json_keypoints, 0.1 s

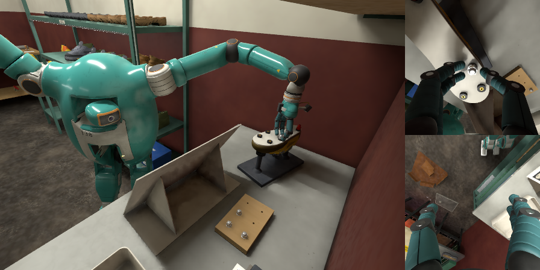R 365 -306 468, 0 0 -100, 0 100 0, 126, tips 0 -75 146, 12 74 147, -12 74 147. L 173 716 198, 0 0 -100, 100 -6 0, 26, tips 0 22 145, 12 -21 147, -12 -21 146. Base. Camera 850 334 600, -86 8 -51, 7 100 4
{"right": {"points": [364.6, -305.9, 587.6, 364.8, -379.0, 467.6, 364.8, -232.9, 467.6], "thumb": [0.0, -74.9, 145.6], "index": [11.5, 73.6, 146.7], "middle": [-11.5, 73.6, 146.7]}, "left": {"points": [173.9, 716.4, 317.7, 196.5, 714.9, 197.6, 150.3, 717.7, 197.8], "thumb": [0.0, 22.4, 145.3], "index": [11.5, -21.1, 146.6], "middle": [-11.5, -21.1, 146.4]}, "base": [0.0, 0.0, 0.000]}

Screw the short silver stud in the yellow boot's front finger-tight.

{"left": {"points": [173.5, 716.6, 317.6, 194.0, 715.1, 197.5, 152.3, 717.6, 197.6], "thumb": [0.0, 18.4, 145.3], "index": [11.5, -17.1, 146.6], "middle": [-11.5, -17.1, 146.4]}}
